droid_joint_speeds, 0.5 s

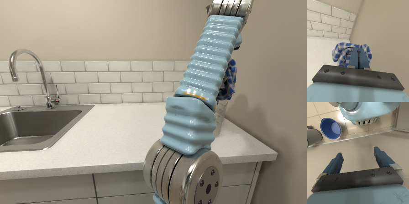R joints -18 -2 22 84 -15 110 37, 313 -139 941, 0 0 -100, 0 100 0, 94. L joints 58 -16 27 43 -34 69 -156, 260 581 1231, 44 85 -29, 90 -40 19, 7. Torso joints 254. Camera -20 94 1204, 9 95 -29, 100 -9 0

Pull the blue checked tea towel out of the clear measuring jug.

[0.00, 0.00, 0.00, 0.00, 0.00, 0.00, 0.00, 0.00, 0.00, -0.06, -0.01, 0.03, -0.18, -0.67, 0.11, 0.94, 0.000]
